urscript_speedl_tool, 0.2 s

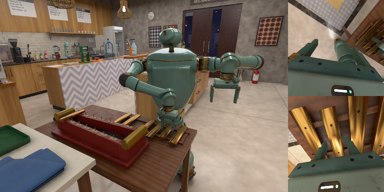R 134 509 876, -1 100 0, -85 -1 52, 58. L 427 313 817, 0 100 1, -98 -1 20, 110. Base. Camera 555, -1 32 95, 100 3 0

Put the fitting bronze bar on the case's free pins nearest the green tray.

speedl(in_tool([0.001, -0.001, 0.097, 0.00, 0.00, 0.00]), a=5) # right
rq_move(121) # right
speedl(in_tool([0.000, 0.000, 0.000, 0.00, 0.00, 0.00]), a=5) # left
rq_move(0) # left
set_base([0.000, 0.000, 0.00])
